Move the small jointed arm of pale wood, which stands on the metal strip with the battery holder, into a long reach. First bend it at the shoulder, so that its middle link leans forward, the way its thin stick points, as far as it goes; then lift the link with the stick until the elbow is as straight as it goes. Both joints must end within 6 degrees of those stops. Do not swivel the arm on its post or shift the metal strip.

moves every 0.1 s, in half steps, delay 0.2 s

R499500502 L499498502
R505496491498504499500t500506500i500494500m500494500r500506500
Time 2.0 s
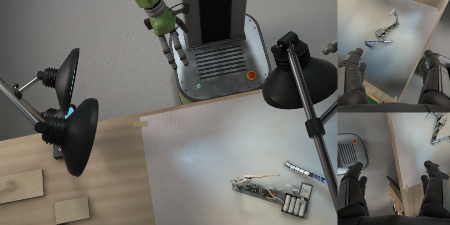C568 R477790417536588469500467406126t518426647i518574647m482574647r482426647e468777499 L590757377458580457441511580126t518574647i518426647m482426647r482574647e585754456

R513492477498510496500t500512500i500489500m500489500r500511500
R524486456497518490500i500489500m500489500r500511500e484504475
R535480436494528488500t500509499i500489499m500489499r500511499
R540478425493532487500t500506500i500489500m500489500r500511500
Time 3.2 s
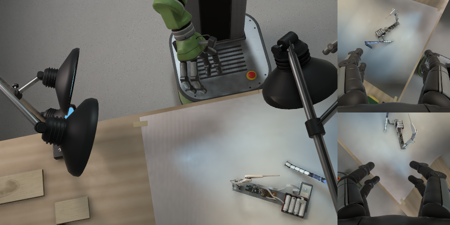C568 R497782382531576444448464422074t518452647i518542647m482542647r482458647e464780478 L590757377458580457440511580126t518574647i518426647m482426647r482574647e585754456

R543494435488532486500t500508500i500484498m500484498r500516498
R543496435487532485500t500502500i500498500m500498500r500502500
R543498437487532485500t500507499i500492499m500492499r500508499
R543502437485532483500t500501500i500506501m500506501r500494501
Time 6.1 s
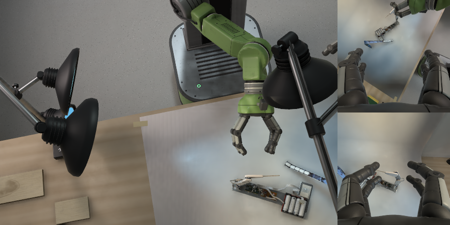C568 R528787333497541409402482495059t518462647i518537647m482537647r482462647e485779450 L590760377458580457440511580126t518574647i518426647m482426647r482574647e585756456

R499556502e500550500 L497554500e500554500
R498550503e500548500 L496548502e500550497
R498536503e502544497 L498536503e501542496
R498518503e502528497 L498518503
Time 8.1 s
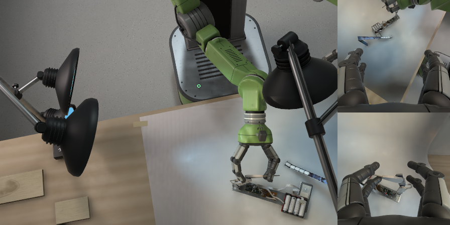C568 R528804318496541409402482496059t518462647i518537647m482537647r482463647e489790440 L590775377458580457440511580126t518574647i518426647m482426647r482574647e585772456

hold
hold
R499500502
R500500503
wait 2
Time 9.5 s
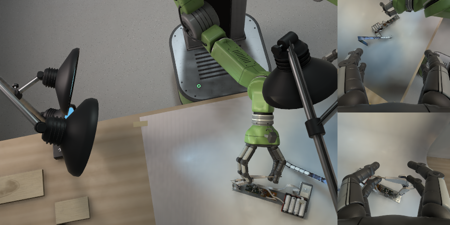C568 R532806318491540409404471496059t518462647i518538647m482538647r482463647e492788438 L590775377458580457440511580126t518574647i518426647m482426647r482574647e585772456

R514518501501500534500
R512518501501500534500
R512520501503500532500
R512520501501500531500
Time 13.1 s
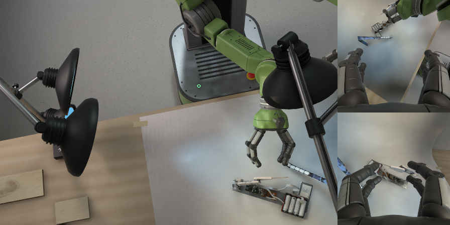C568 R539803332496552414403479492062t518461647i518539647m482539647r482461647e494789443 L590775377458580457441511580126t518574647i518426647m482426647r482574647e585772456

R499456540516500499500t500482500i500519500m500518500r500481500
R498474522t500482500i500519500m500519500r500481500
Rt500485500i500519499m500519499r500481499
hold
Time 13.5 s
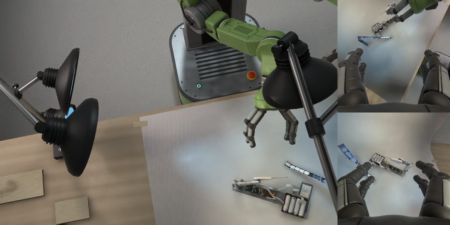C568 R539793342496561421402481490102t518441647i518558647m482558647r482442647e495787444 L590775377458580457441511580126t518574647i518426647m482426647r482574647e585772456

Rt500493500
hold
hold
hold
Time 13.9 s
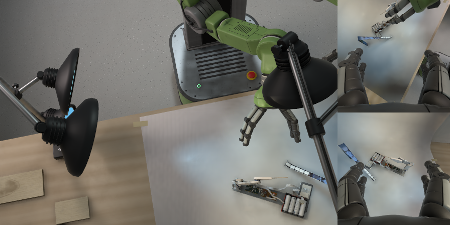C568 R539792343496562421402481490126t518427647i518574646m482574646r482426646e495787444 L590775377458580457441511580126t518574647i518426647m482426647r482574647e585772456

hold
hold
hold
hold
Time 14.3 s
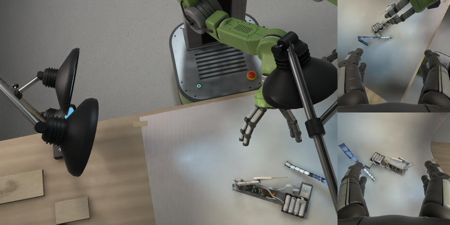C568 R539792343496562421402481490126t518425647i518574646m482574646r482425646e495787444 L590775377458580457440511580126t518574647i518426647m482426647r482574647e585772456

hold
hold
hold
hold
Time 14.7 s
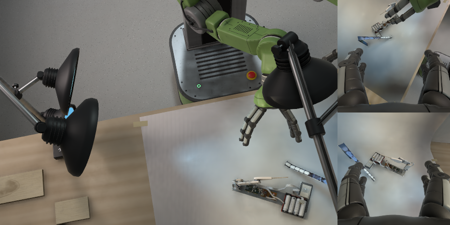C568 R539792343496562421402481490126t518426647i518574646m482574646r482425646e495787444 L590775377458580457440511580126t518574647i518426647m482426647r482574647e585772456

done
